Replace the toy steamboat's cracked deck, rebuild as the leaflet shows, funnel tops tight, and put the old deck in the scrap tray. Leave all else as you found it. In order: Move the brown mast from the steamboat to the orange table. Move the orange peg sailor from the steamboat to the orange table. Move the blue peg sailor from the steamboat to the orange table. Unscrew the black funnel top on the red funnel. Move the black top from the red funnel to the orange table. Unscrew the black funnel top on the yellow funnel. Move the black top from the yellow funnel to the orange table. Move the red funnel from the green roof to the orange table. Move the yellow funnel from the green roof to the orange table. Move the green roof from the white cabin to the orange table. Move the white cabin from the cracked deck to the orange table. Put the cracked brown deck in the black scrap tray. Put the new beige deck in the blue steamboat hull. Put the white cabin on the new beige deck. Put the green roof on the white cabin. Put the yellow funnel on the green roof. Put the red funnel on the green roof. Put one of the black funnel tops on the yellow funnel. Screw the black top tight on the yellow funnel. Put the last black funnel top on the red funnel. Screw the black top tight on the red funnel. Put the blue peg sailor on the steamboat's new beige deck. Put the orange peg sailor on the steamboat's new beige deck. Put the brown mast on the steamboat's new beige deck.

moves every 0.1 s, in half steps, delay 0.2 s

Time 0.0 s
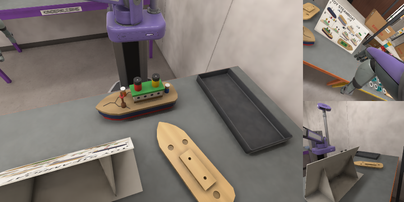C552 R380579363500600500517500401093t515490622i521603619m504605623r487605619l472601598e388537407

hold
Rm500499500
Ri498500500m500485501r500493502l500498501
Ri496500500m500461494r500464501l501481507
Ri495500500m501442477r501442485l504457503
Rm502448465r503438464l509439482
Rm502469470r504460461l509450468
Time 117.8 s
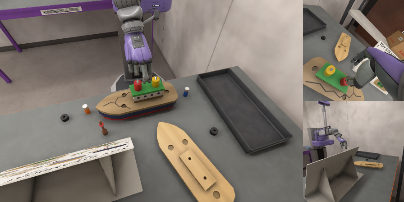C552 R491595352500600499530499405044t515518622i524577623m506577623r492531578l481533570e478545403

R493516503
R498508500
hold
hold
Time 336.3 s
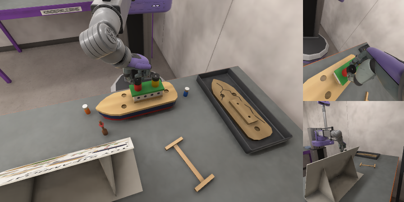C552 R488603354499600500584500555023t515528622i524565623m507567623r492530574l483531565e468552361

R498500502498620500500t501511496i499492498m499493498r500499496l501500497
R498500502498620500500t501513496r500499496l501500497
R498498500498620500500i498491498r500499496l500500497
R498498500498620500500t502513496r500499496
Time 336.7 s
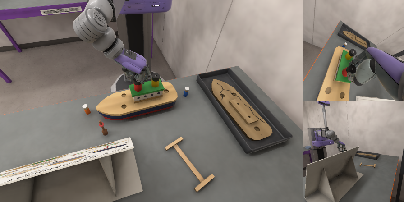C552 R488603354499600501597501478022t514529622i525564623m506566623r492529570l484530560e463552381

R498498502496620499500r500500496
R498500502498618502500l500501498
R496500501498618502500
R498500502498618502500
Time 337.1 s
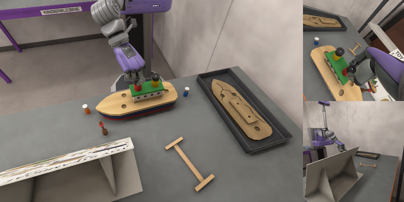C552 R488603354500600501550501414021t515529622i524565623m506566623r492528566l483530558e471552401

R498500502498618502500r500501498
R498500502500618502500
R496500501499620504500
R496500501499620504500
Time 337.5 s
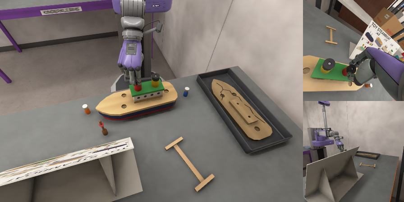C552 R488603354502600501472501404021t515529622i524565623m506566623r492529564l483531556e488552407

R496500501501618504500
R496498501502620502500
R496498501502620502500
R498500502502618500500
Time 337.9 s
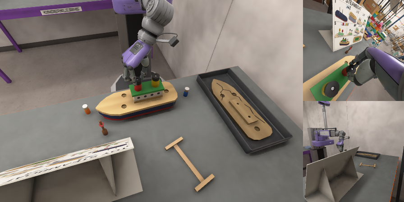C552 R488603354501600499411500455021t516529622i524565623m506565623r492529564l483531556e504552395

R498500502502618500500t499514496m501496498
R497500504504618501500
R497498504504598501500t500507498i499496499m500498499
R498498502504556499500t501500500i500501500m499500500r500500501
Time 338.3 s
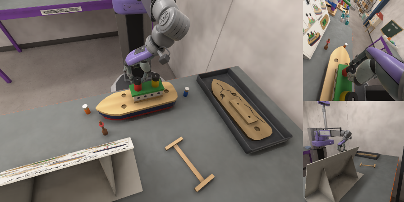C552 R488603354500600498406501534022t514528622i524564623m506565622r492529564l483531556e509552373

R497498504502518498500t502499500r500500501
R497498504502496498500i500501500m500501500r500500499
R498500502502472500500t501500500i500501500r500500499
R498500502502446500500t501500500m500502500
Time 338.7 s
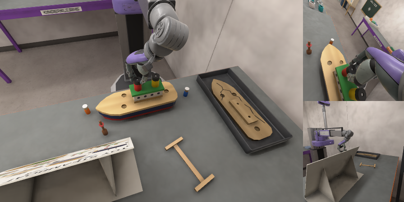C552 R488603354500600499416500554025t515526622i524566623m506566622r492529565l483531556e507552367

R500498502500418500500t501496500i500505500m500505500r500500501l500500501
R499498504500396500500t500494500i500507500m500506501r500500505l500500502
R497498504500384500500r499501510l499501507
R497498504498380500500t500498500i499503500l500500507
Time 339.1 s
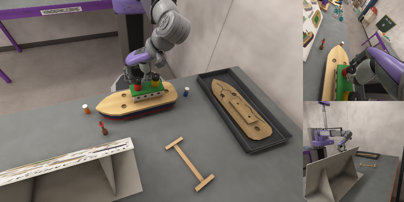C552 R488604354500600500400500507032t515523622i524570623m506571623r492529566l483531557e509552380

R500498502498378500500r499502508l500500510
R500498502498378500500t500501500l500501508
R498498502498378500500r500501503
R497498504498378498500
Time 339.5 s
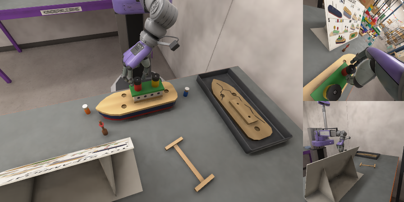C552 R488604354500600501428501431037t515521622i524573623m506573623r491531576l483531567e500552400

R497496504498378498500l500500502
R498496502496380497500
R496496499496378497500
R496496499499380496500
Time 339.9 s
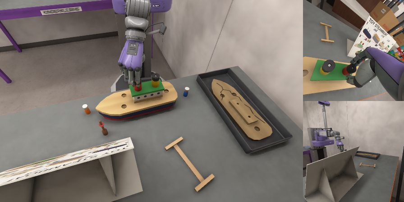C552 R488604355499600502503502400037t515521622i523573623m506573623r492531578l482532570e482552407

R498496498499378496500
R498498498499378496500
R498498500501378496500
R498496500502378498500
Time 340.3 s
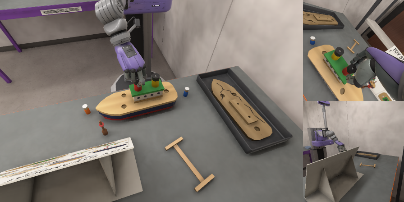C552 R488604354498600500575501434037t515521622i523573623m506573623r492531578l482532570e467552395

R498496500502378498500t500504500i500495500m501495500
R498498500502378498500t500505500i500493500m501494500
R498498500503378496500t500505500i500493500m500494500
R500496500502378498500t500505500i500493500m500498500
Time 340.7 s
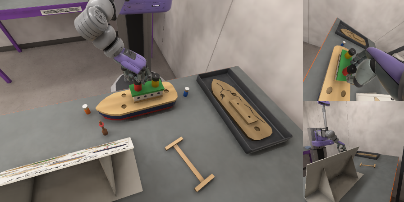C552 R487604354499600499599502512030t515524622i523569623m507569623r492531578l482532570e463552373

R500496500504404499500t500504500i500498500m500499499
R500496500504448501500t500504500
Rt499503499i500496499m500496499
Rt499508498i499493499m500494499r500500497l501500499
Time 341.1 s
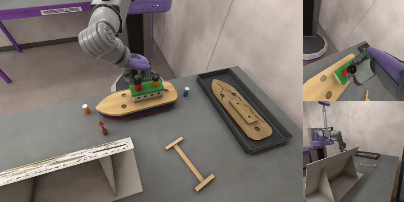C552 R488604354500600500573500568025t516527622i524566623m506568623r492531578l482532570e470553358

Rt499509497i499492498m500493498r500499496l501499496
R500498502500506500500t499511496i499492498m500493497r500499496l502499496
R500498502500542500500t500514495i499491498m499492497r500499496l502499496
R498498502498582500500t500515495r500499496l502500496
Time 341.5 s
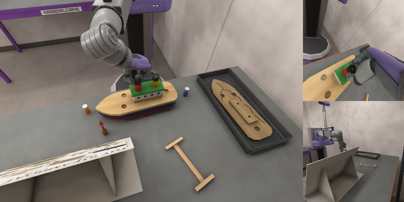C552 R488604354500600500573500568022t516528622i524564623m507566623r492530575l483531567e471553358

R498498502498608500500r500499496l501499496
R500498502498614498500t501516495i498491498m500491497r500499496l501499496
R500498500498614498500t502518494i498490498m500490497r500499496l500499496
R500498500498612500500t502520493i498489497m500489496r500499496
